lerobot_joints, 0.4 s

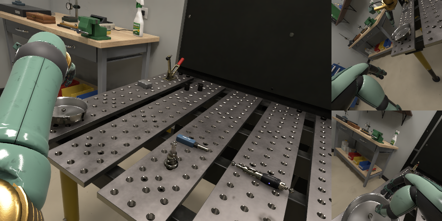R joints 116 2 24 40 -49 -35 65, 637 -137 115, 28 26 -92, 86 -50 12, 22, tips 13 22 105, 20 56 106, 6 56 105. L joints 146 29 69 135 94 71 -77, 323 64 124, 0 0 -100, -100 0 0, 81, tips 13 10 103, 18 -89 104, 3 -89 105. Torso joints 562. Camera -74 -289 395, 87 -23 -44, -20 -97 13
{"right_j1.pos": 116.1, "right_j2.pos": 2.2, "right_j3.pos": 23.6, "right_j4.pos": 39.6, "right_j5.pos": -48.8, "right_j6.pos": -35.3, "right_j7.pos": 65.0, "right_grip.pos": 27, "right_thumb_x.pos": 12.8, "right_thumb_y.pos": 22.1, "right_thumb_z.pos": 104.6, "right_index_x.pos": 20.3, "right_index_y.pos": 56.0, "right_index_z.pos": 105.7, "right_middle_x.pos": 5.7, "right_middle_y.pos": 56.5, "right_middle_z.pos": 105.4, "left_j1.pos": 145.6, "left_j2.pos": 28.5, "left_j3.pos": 69.4, "left_j4.pos": 134.9, "left_j5.pos": 93.6, "left_j6.pos": 70.6, "left_j7.pos": -77.2, "left_grip.pos": 100, "left_thumb_x.pos": 12.7, "left_thumb_y.pos": 10.3, "left_thumb_z.pos": 103.3, "left_index_x.pos": 17.8, "left_index_y.pos": -89.0, "left_index_z.pos": 104.3, "left_middle_x.pos": 3.5, "left_middle_y.pos": -89.5, "left_middle_z.pos": 105.3, "t1.pos": 561.6}

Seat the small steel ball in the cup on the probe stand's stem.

{"right_j1.pos": 113.8, "right_j2.pos": 1.6, "right_j3.pos": 22.5, "right_j4.pos": 39.1, "right_j5.pos": -49.0, "right_j6.pos": -33.5, "right_j7.pos": 66.1, "right_grip.pos": 27, "right_thumb_x.pos": 12.9, "right_thumb_y.pos": 21.8, "right_thumb_z.pos": 104.5, "right_index_x.pos": 21.1, "right_index_y.pos": 55.5, "right_index_z.pos": 105.4, "right_middle_x.pos": 5.7, "right_middle_y.pos": 56.5, "right_middle_z.pos": 105.3, "left_j1.pos": 145.6, "left_j2.pos": 28.5, "left_j3.pos": 69.4, "left_j4.pos": 134.8, "left_j5.pos": 93.6, "left_j6.pos": 70.6, "left_j7.pos": -77.2, "left_grip.pos": 100, "left_thumb_x.pos": 12.7, "left_thumb_y.pos": 10.3, "left_thumb_z.pos": 103.3, "left_index_x.pos": 17.8, "left_index_y.pos": -89.0, "left_index_z.pos": 104.3, "left_middle_x.pos": 3.5, "left_middle_y.pos": -89.5, "left_middle_z.pos": 105.3, "t1.pos": 561.6}
